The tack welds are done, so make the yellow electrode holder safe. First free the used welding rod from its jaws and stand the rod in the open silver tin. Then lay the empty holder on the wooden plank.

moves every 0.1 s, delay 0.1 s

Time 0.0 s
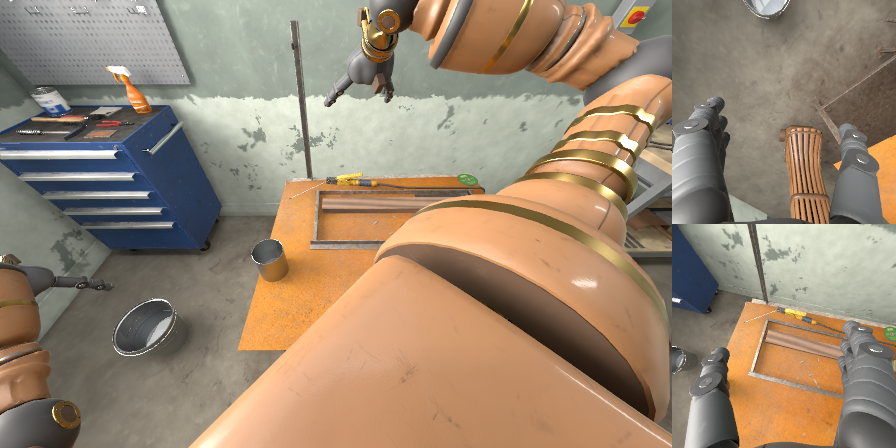C548 R513549399487574566595490529126t500425645i523574647m500574647r477574647e600524333 L342631302500600500570500571126t500576645i523426647m500426647r477426647e400601245

hold
Rt500498499i500503499m500503499r500503499
Rt500490494i500510495m500510495r500510495
Rt500481487i500520489m500520489r500520489
Rt500476482i500524485m500524485r500524485
Rt500480484i500520486m500520486r500520486
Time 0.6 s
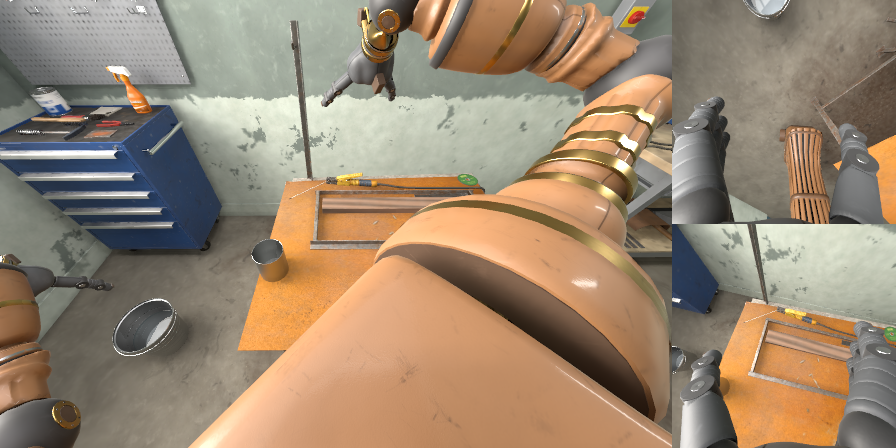C548 R513549399487574566595490529126t500410636i523591638m500591638r477591638e600524333 L342631302500600500570500571126t500576645i523426647m500426647r477426647e400601245

Ri500511491m500511491r500511491
hold
hold
hold
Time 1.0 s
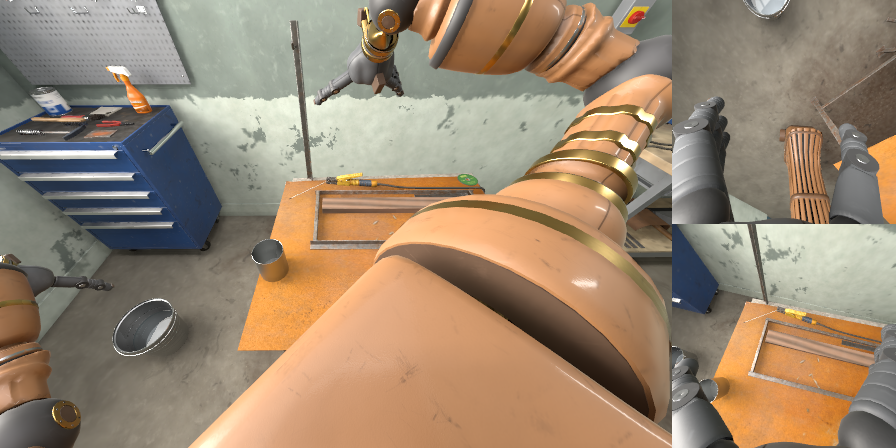C548 R513549399487574566595490529126t500398625i523602629m500602629r477602629e600524333 L342631302500600500570500571126t500576645i523426647m500426647r477426647e400601245

hold
R499500500500499501500
R496501500499498502500
R494502501498498503500
R492502501498497504500
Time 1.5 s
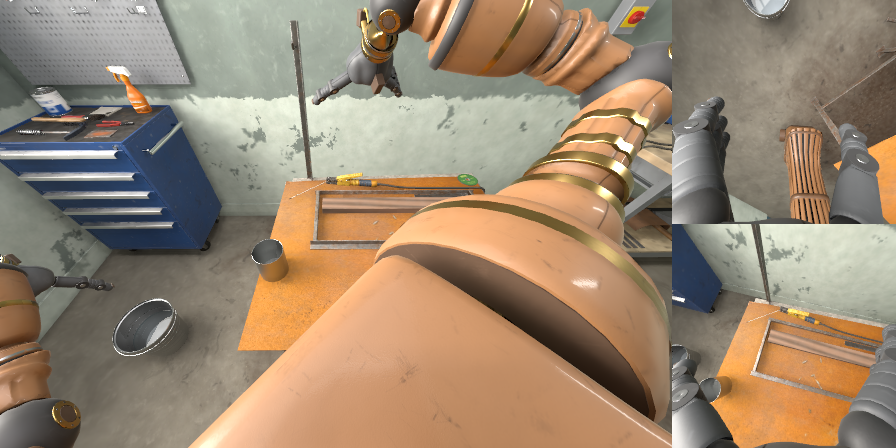C548 R511550400483575564595494532126t500398625i523602629m500602629r477602629e600525334 L342631302500600500570500571126t500576645i523426647m500426647r477426647e400601245

R489502501497495505500
R486502502497494506500
R484502502497493508500
R482501502496492510500
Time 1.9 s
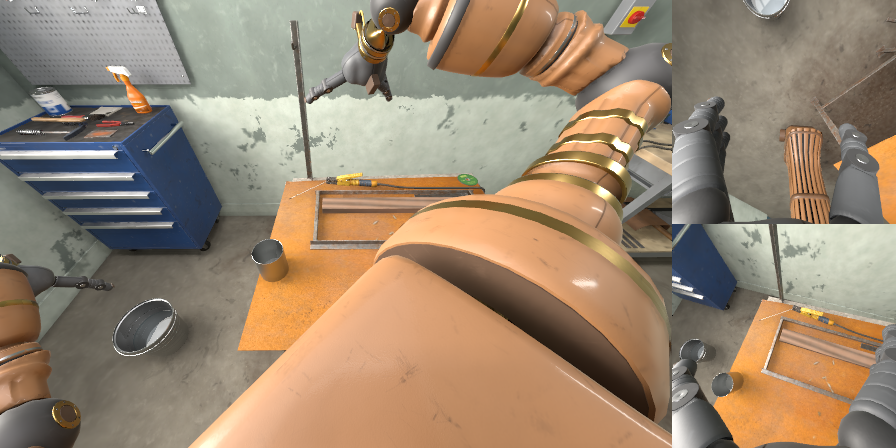C548 R506551400472575559592504539126t500398625i523602629m500602629r477602629e599528335 L342631302500600500570500571126t500576645i523426647m500426647r477426647e400601245

R480500503496492511500
R478499503496492513500
R476497503496491514500 L500499499
R476494504497491516500
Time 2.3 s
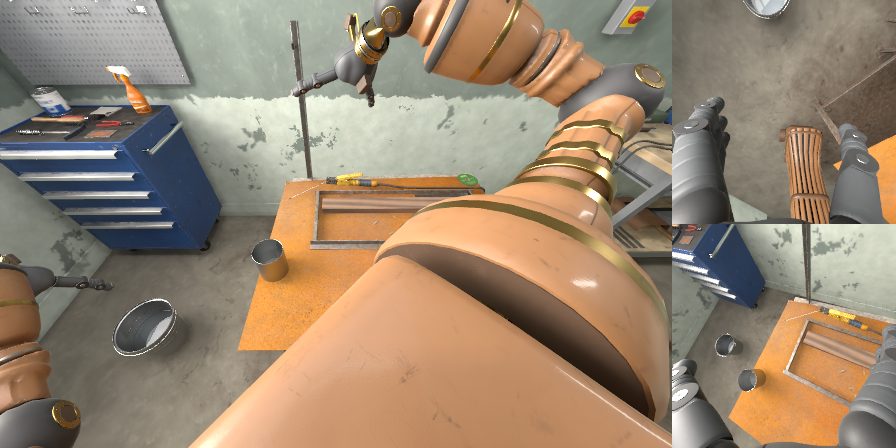C548 R495551401451571550584523550126t500398625i523602629m500602629r477602629e599533337 L342631302500600500570500571126t500576645i523426647m500426647r477426647e400601245

R476492506497491518500
R476489508497491519500
R478486510498493521500
R479482511499494523500e493530511
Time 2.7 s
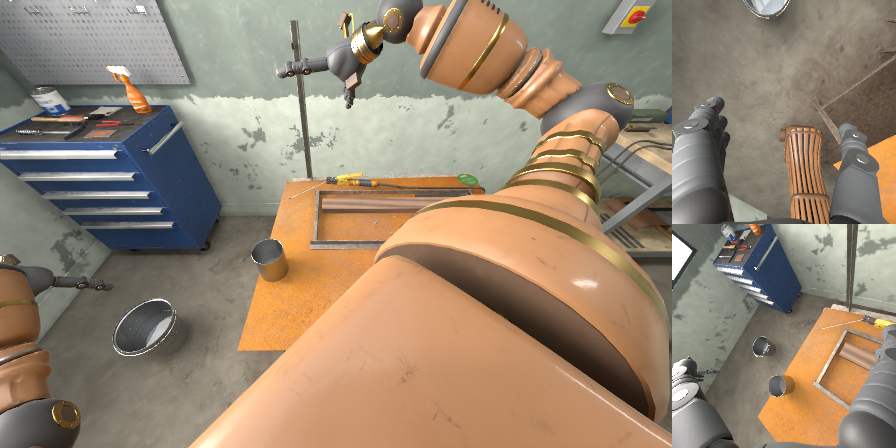C548 R485546405427556540567547558126t500398625i523602629m500602629r477602629e597544342 L342631302500600500570500571126t500576645i523426647m500426647r477426647e400601245

R481480515499495524500e495520507
R486477520499497525500e495520505
R490476524500499527500
R496476529500502527500
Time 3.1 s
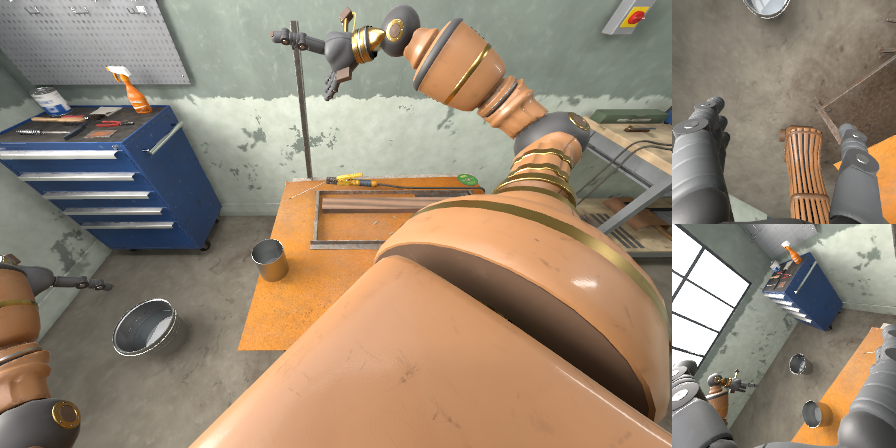C548 R478536413410525535542568560126t500398625i523602629m500602629r477602629e594554345 L342631302500600500570500571126t500576645i523426647m500426647r477426647e400601245

R503478534500505528500
R510480540499508528500
R518485545498512527500
R524492548497514527500
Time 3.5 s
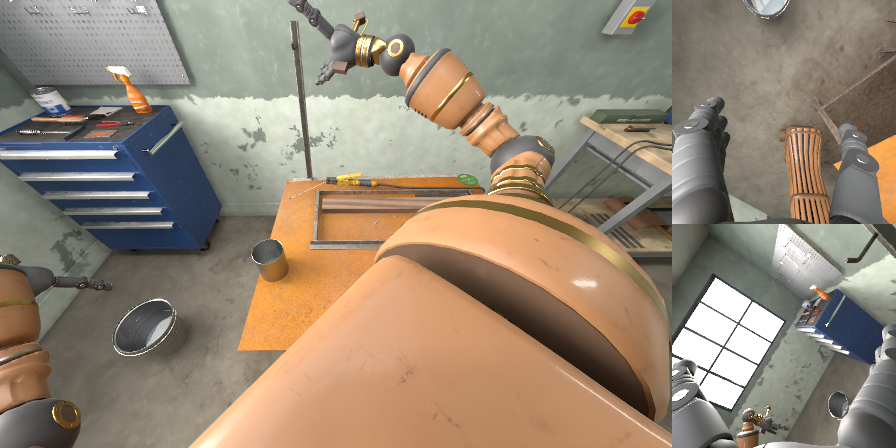C548 R482526430411488545517581555126t500398625i523602629m500602629r477602629e590566347 L342631302500600500570500571126t500576645i523426647m500426647r477426647e400601245

R531502553496517526500
R538513556494521525500
R544525556491523522500
R548539554488525520500
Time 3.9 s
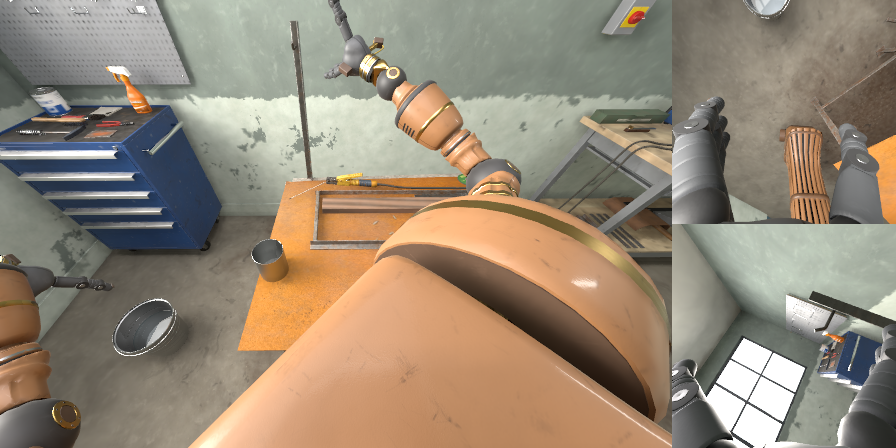C548 R499531454437465570501589545126t500398625i523602629m500602629r477602629e583579348 L342631302500600500570500571126t500576645i523426647m500426647r477426647e400601245

R549551550486526519500
R539543536484519522500
R524518519484509531500
R514500508487503538500
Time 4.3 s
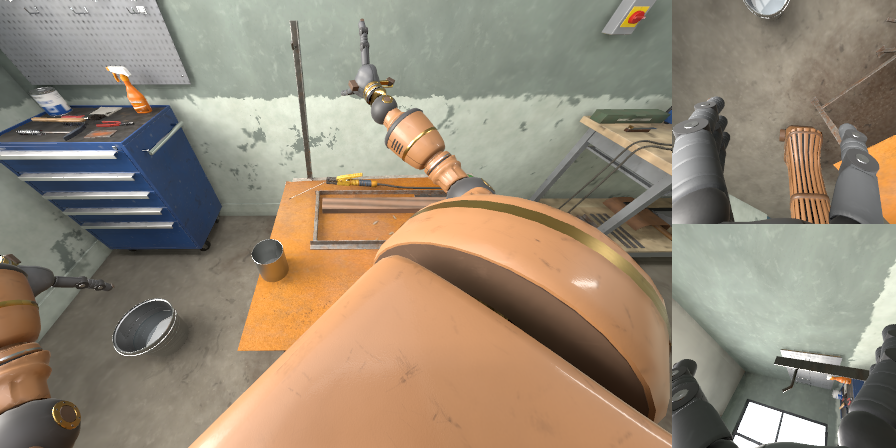C548 R516547471470468590476594525126t500398625i523602629m500602629r477602629e576589348 L342631301500600500570500571126t500576645i523426647m500426647r477426647e400601244

R509495503489501540500
R508496502490500540500
R507498503491500540500
R506501503492500540500
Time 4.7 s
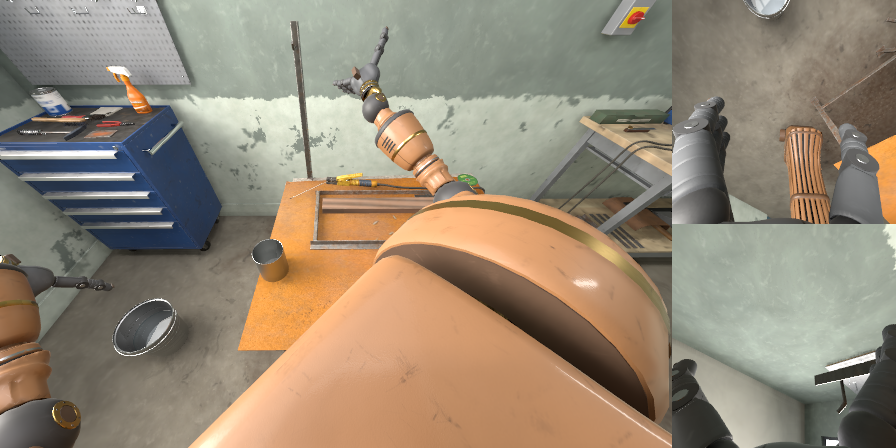C548 R520546473490470595426566513126t500398625i523602629m500602629r477602629e569592350 L342631302500600500570500571126t500576645i523426647m500426647r477426647e400601245

R505503502492500539500
R507511504491503539500
R509526508489507540500
R508539510488509540500
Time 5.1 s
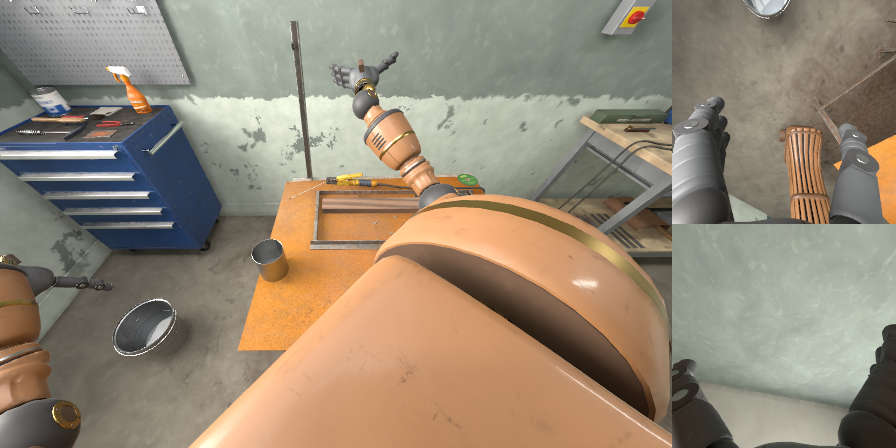C548 R524553476509484598401513511126t500398625i523602629m500602629r477602629e560596351 L342631302500600500570500571126t500576645i523426647m500426647r477426647e400601245

R503544509488511539500
R497545505488512537500
R490548499487513535500
R489544496486513525500
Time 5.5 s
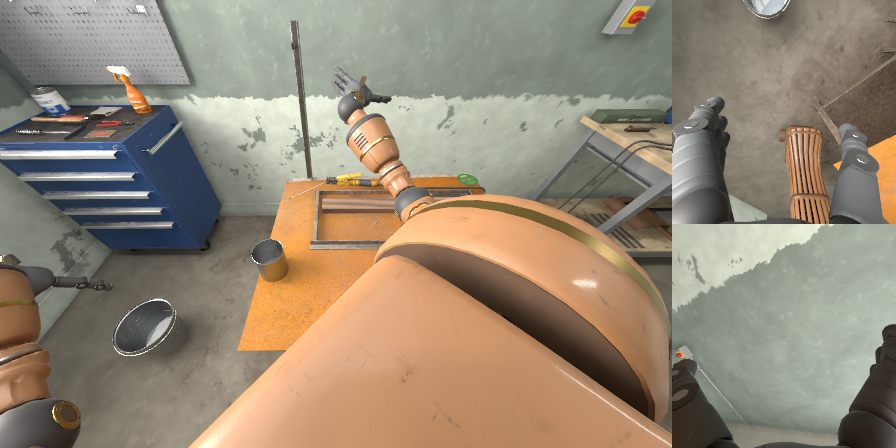C548 R523574478528513595413462530126t500398625i523602629m500602629r477602629e545599352 L342631302500600500570500571126t500576645i523426647m500426647r477426647e400601245

R492531497483508507500
R496520498481502495500
R496516497480498492500
R495514495481496491500
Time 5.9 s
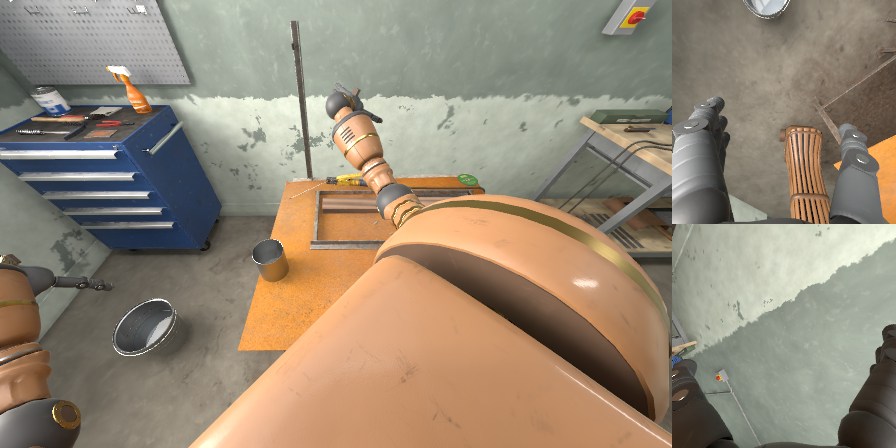C548 R520586476534537586416471545126t500398625i523602629m500602629r477602629e536596354 L342631302500600500570500571126t500576645i523426647m500426647r477426647e400601245

R492513494482495492500
R490512493483494493500
R490510493483494494500
R490509493484493494500
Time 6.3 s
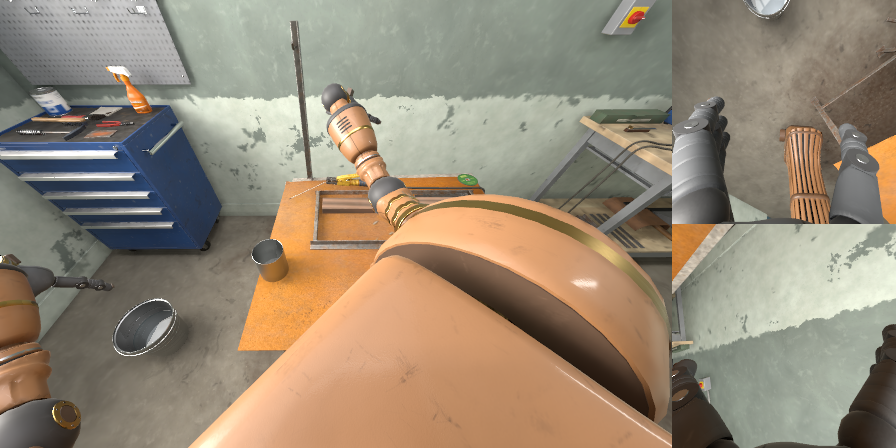C548 R517592473532555577410493542126t500398625i523602629m500602629r477602629e531592356 L342631302500600500570500571126t500576645i523426647m500426647r477426647e400601245

R489507492485492495500
R489506492487493496500
R490505492488493496500
R490505492489493497500
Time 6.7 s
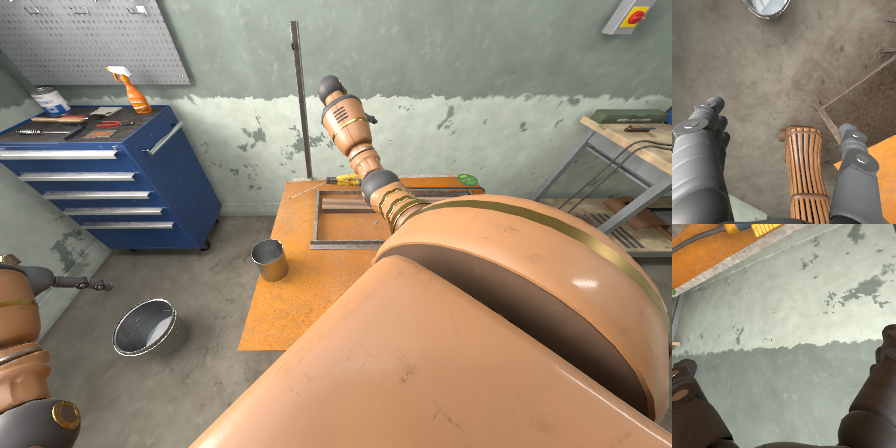C548 R512595470528568568405508532126t500398625i523602629m500602629r477602629e526588357 L342631302500600500570500571126t500576645i523426647m500426647r477426647e400601245

R491504492490493498500
R492502493491493498500
R492502494492493498500
R493501494493495498500
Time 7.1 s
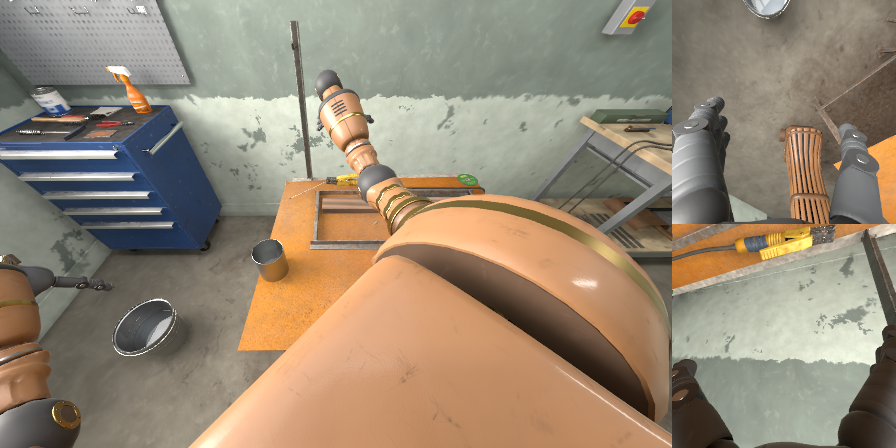C548 R508597467524576560403515520126t500398625i523602629m500602629r477602629e524585358 L342631302500600500570500571126t500576645i523426647m500426647r477426647e400601245

R494501495494496499500
R495500496496496499500
R497500497497497499500
R499500498
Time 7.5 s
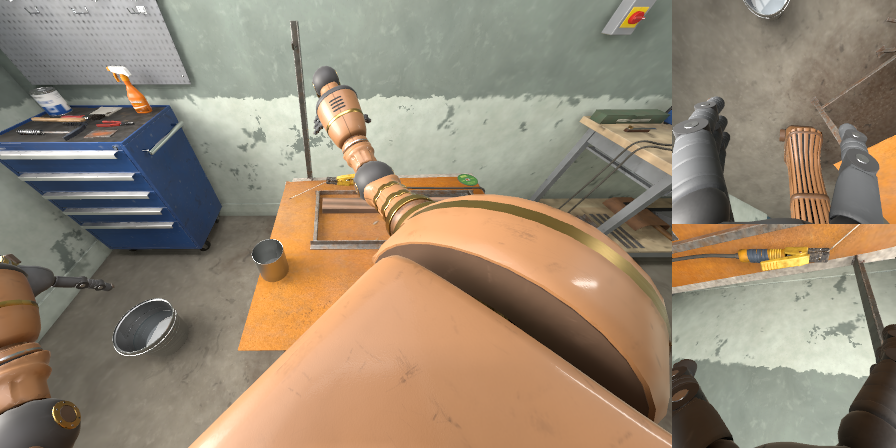C548 R505597465522580556402518513126t500398625i523602629m500602629r477602629e522583358 L342631302500600500570500571126t500576645i523426647m500426647r477426647e400601245

R500499499499499500500
hold
hold
hold
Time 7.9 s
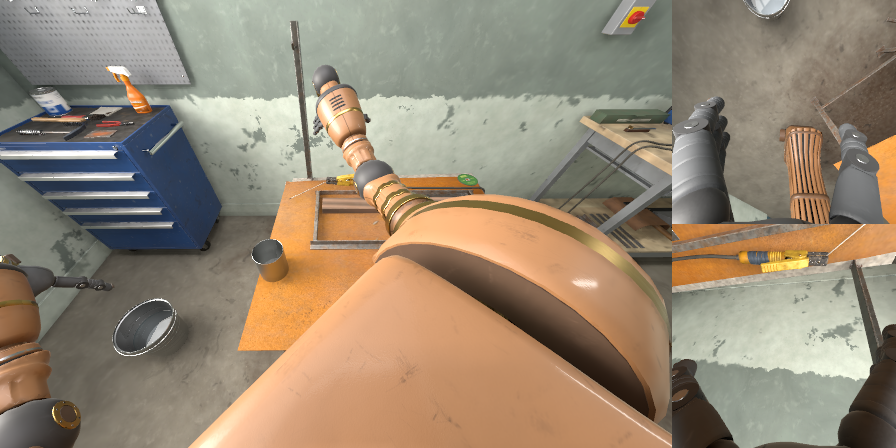C548 R505597465522580556402518512126t500398625i523602629m500602629r477602629e522583359 L342631302500600500570500571126t500576645i523426647m500426647r477426647e400601245

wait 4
R500500499 L500501500
R500504499e500505500 L500504500e500505500
R501510499e500511500 L501509500e500511500
R500515500e500516500 L501515500e500517500
R500519500e500519500 L500520500e500520500
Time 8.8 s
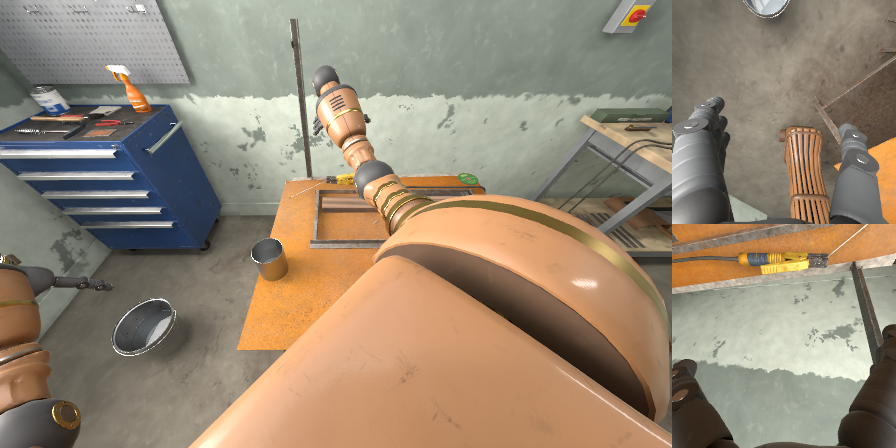C548 R505597465522580556402518512126t500398625i523602629m500602629r477602629e522584359 L342631302500600500570500571126t500576645i523426647m500426647r477426647e400602245

R500524500e500522499 L500524500e500522499
R500525500e501523499 L500525499e501522499
R500522500e500521500 L500522499e500521499
R500519499e500520500 L500520500e500520500
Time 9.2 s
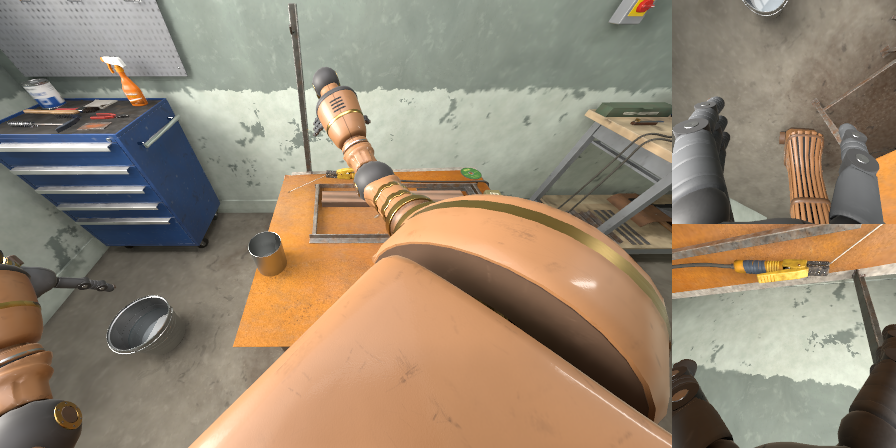C548 R505599465522580556402518512126t500398625i523602629m500602629r477602629e523585358 L342633302500600500570500571126t500576645i523426647m500426647r477426647e400603244

R501519499e500520500 L500519500e500520500
R501519500e500520500 L500518500e500520500
R500519500e500520500 L500519500e500521500
R500520500e500521500 L500520500e500521500
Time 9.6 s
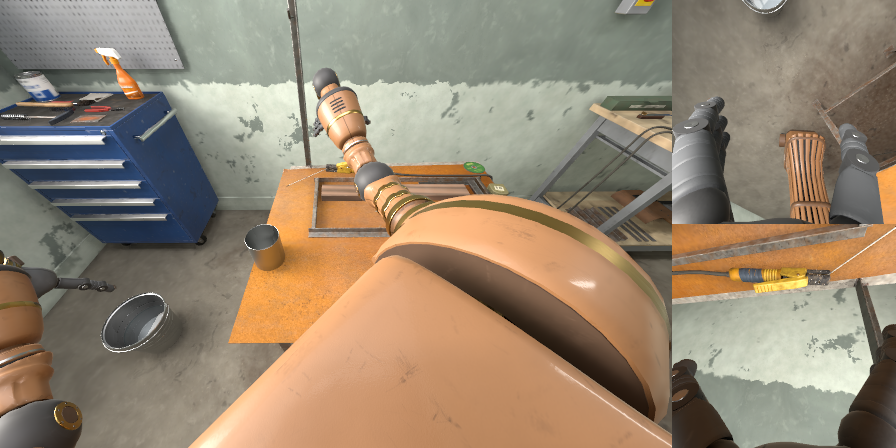C548 R505599465522580556402518512126t500398625i523602629m500602629r477602629e523585358 L342632302500600500570500571126t500576645i523426647m500426647r477426647e400603245

R500521499e500521500 L501521499e500522500
R500521499e500521500 L501521499e500521500
R500520500e500520500 L500521500e500520500
R500519500e500520500 L500520500e500520500
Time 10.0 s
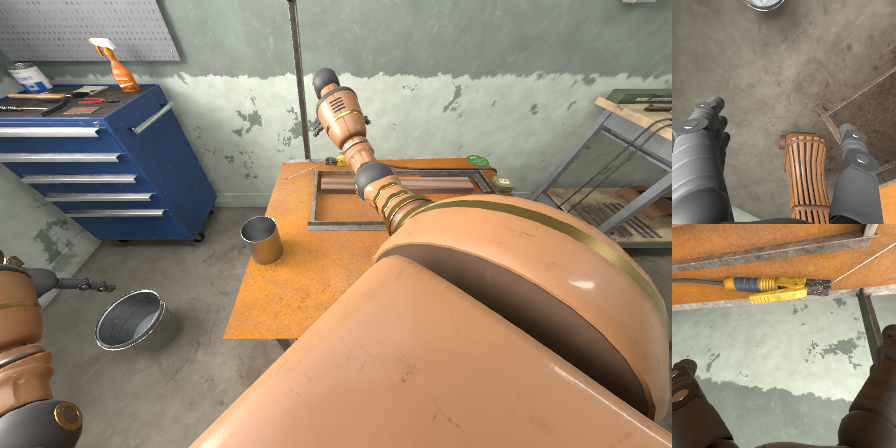C548 R505599465522580556402518512126t500398625i523602629m500602629r477602629e523585358 L342633302500600500570500571126t500576645i523426647m500426647r477426647e400603244

R500519500e500520500 L500519500e500520500
R500519500e500520500 L500519500e500520500
R501519500e500520500 L500518500e500520500
R501519499e500520500 L500519500e500521500
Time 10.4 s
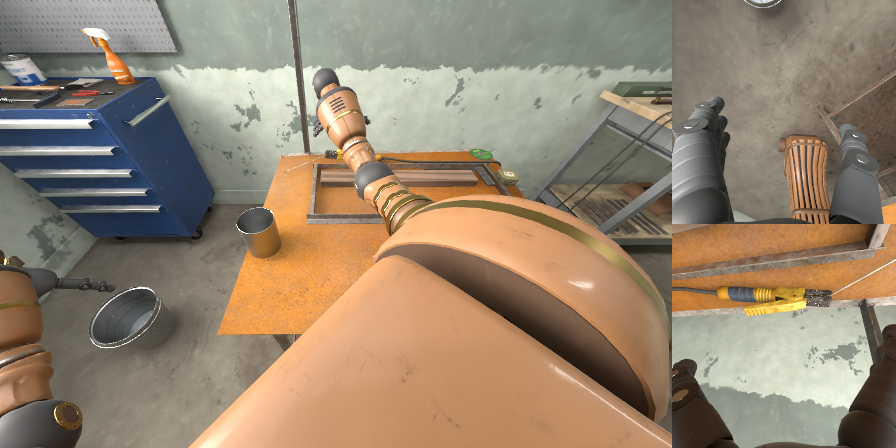C548 R505599465522580556402518512126t500398625i523602629m500602629r477602629e523585358 L342632302500600500570500571126t500576645i523426647m500426647r477426647e400603244

R500519499e500520500 L500520499e500521500
R500517500e499519500 L501517499e500520500
R500512500e499515501 L500512500e499516501
R500506499e499508501 L500506500e499509501
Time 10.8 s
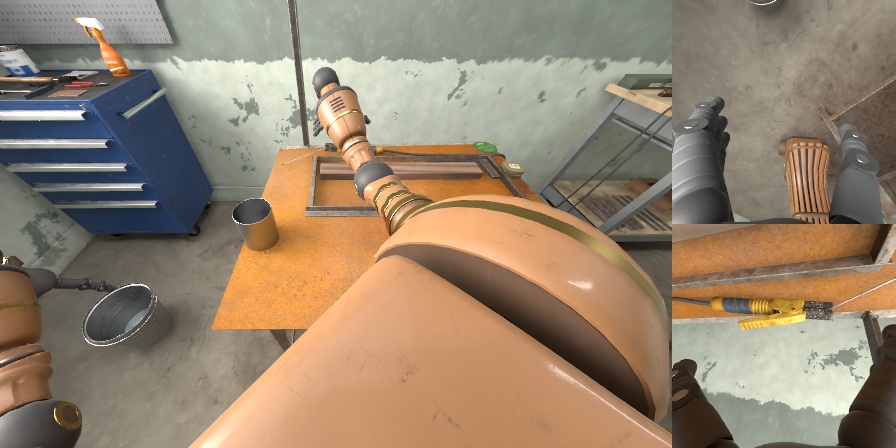C548 R505598465522580556402518512126t500398625i523602629m500602629r477602629e523584359 L342631302500600500570500571126t500576645i523426647m500426647r477426647e400602245

hold
hold
R501500500
L500500500
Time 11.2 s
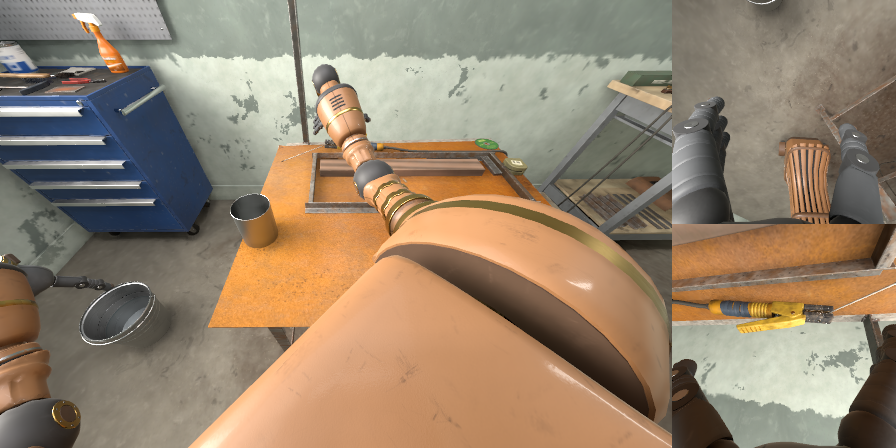C548 R505597465522580556402518512126t500398625i523602629m500602629r477602629e522583359 L342631302500600500570500571126t500576645i523426647m500426647r477426647e400601245

hold
R500500501501500500500t500505505i500494504m500494504r500494504
R500499504502500500500
R499501512505500499500t500505505i500495503m500495503r500495503
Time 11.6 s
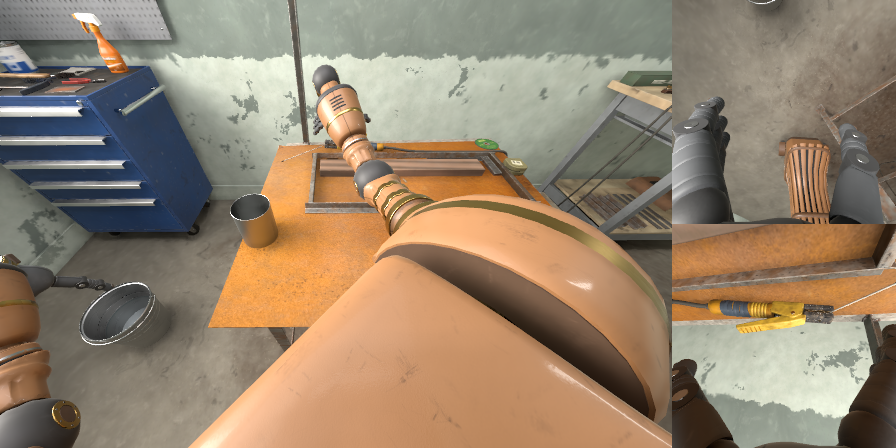C548 R505597465522580557402518512126t500399627i523599631m500599631r477599631e522583359 L342631302500600500570500571126t500576645i523426647m500426647r477426647e400601245

R499502522510501499500t500505505i500495503m500495503r500495503
R499508526512501499500t500506504i500498501m500498501r500498501
R499514526511500499500t500503502i500497501m500497501r500497501
R500521522508500499500
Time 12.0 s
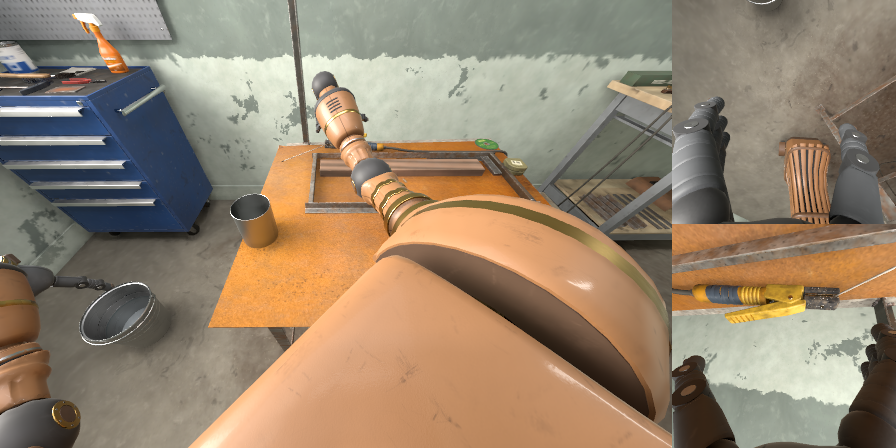C548 R505600475524571566403518516126t500405632i523594634m500594634r477594634e520581359 L342631302500600500570500571126t500576645i523426647m500426647r477426647e400601245

R501526515505500499500
R502526509
R502523505
R501519503501500501500
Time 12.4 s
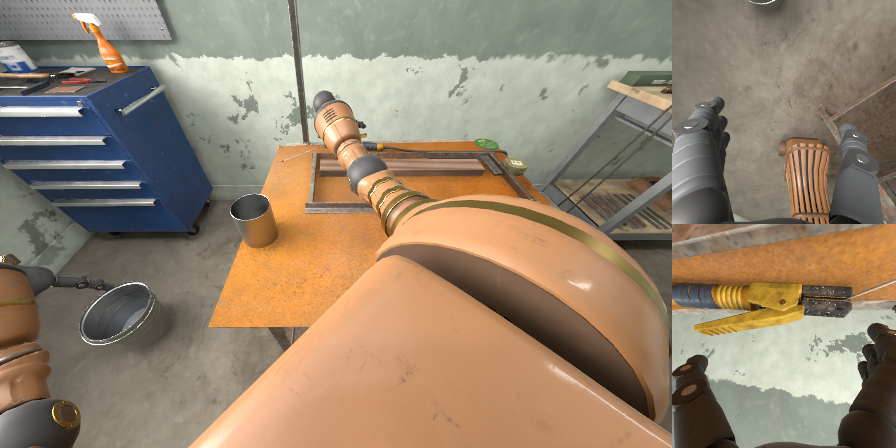C548 R506610481525567570403518517126t500405632i523592634m500592634r477592634e518580359 L342631302500600500570500571126t500576645i523426647m500426647r477426647e400601245

R500516502
R500513501500500502500
R501512500499500503500
R502516500499500504500
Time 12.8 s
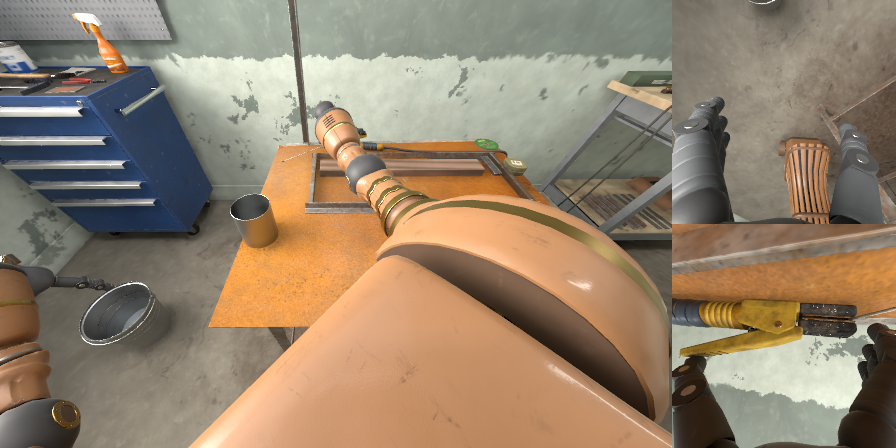C548 R506615482524566571403517517126t500403630i523592634m500592634r477592634e518579360 L342631302500600500570500571126t500576645i523426647m500426647r477426647e400601245

R502520500499500505500
R503523500499501506500t500504504
R503523501499501507500t500506505
R502521501499501508500t500508506
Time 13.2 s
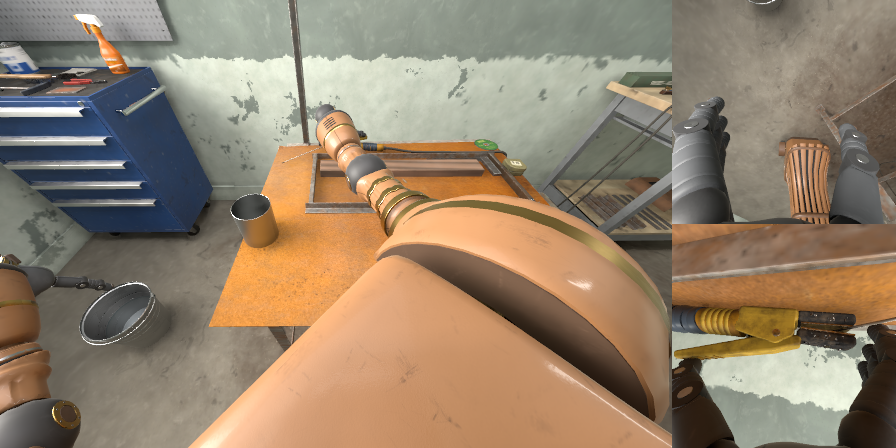C548 R506618482523567571403517516126t500400628i523592634m500592634r477592634e518579360 L342631302500600500570500571126t500576645i523426647m500426647r477426647e400601245

R502519501t500510507
Rt500511508
Rt500512508
R500517501t500513509
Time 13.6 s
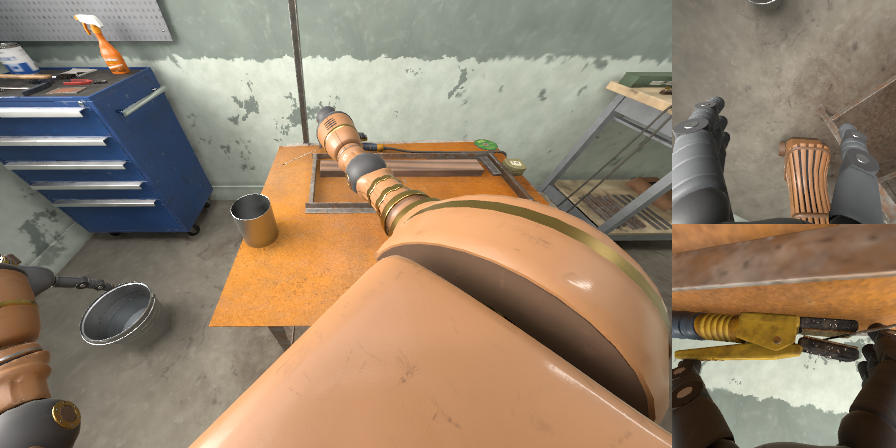C548 R506619483523567571403517515126t500400628i523592634m500592634r477592634e518579360 L342631302500600500570500571126t500576645i523426647m500426647r477426647e400601246

Rt500514510
Rt500515510i500501500
Rt500516511
R499517501500501508500t500517511i500501500
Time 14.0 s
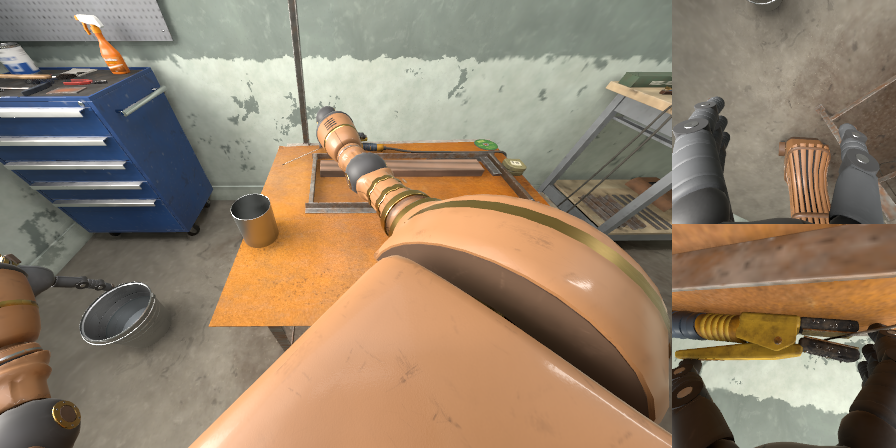C548 R506619483523567570403517515126t500401628i523593634m500592634r477592634e517579360 L342631302500600500570500571126t500576645i523426647m500426647r477426647e400601246

R498517501500500508500t500518512
R497517501500499508500t500519512
R497517500500498509500
R497517500499497509500t500521513
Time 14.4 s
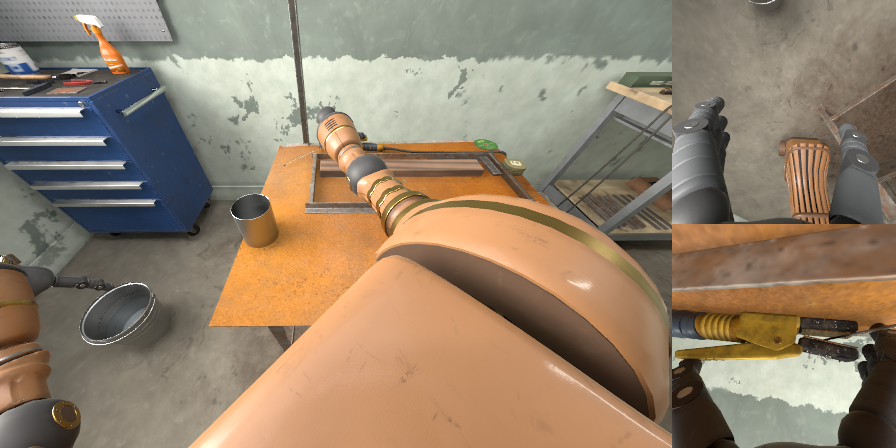C548 R506619482521567571402517514126t500401628i523594634m500592634r477592634e519582360 L342631302500600500570500571126t500576645i523426647m500426647r477426647e400601246

R497517500499496509500t500522514
R497517499500496508500t500523514
R497518498500495508500t500524514
R497518498499494509500t500525515
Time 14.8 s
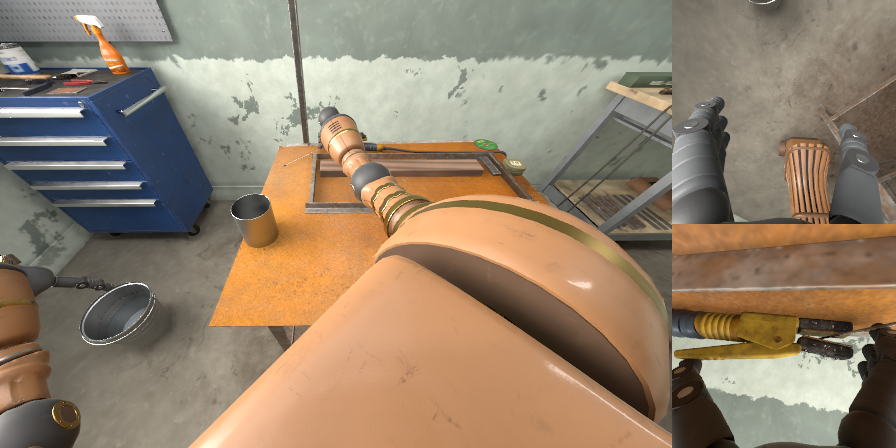C548 R505619481517567572402517508126t500401629i523594634m500592634r477592634e522587358 L342631302500600500570500571126t500576645i523426647m500426647r477426647e400601246

R497518497499494509500t500526515
R497518497499494508500t500527515
R497519497498494508500t500527515
R497518497498494508500t500527515
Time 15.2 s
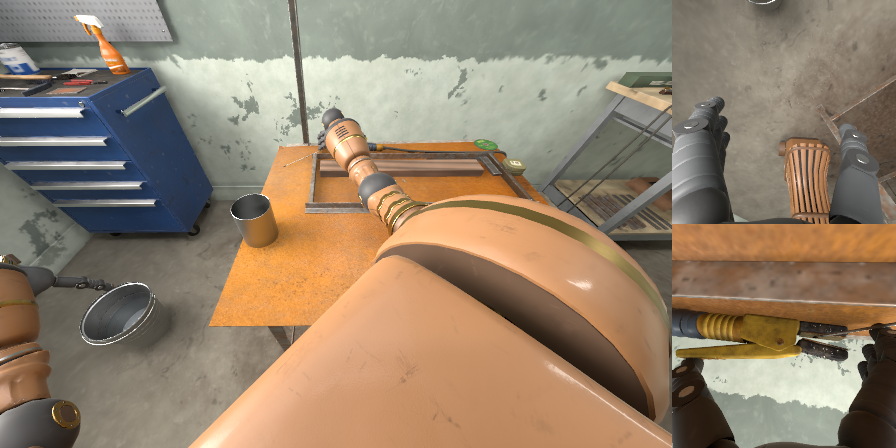C548 R505619479512567573401517500126t500402630i523594634m500592634r477592634e527592357 L342630302500600500570500571126t500576645i523426647m500426647r477426647e400601246

R497518497498494509500t500528515
R497519497498494509500
R497519499498495508500t500527514
R497519500
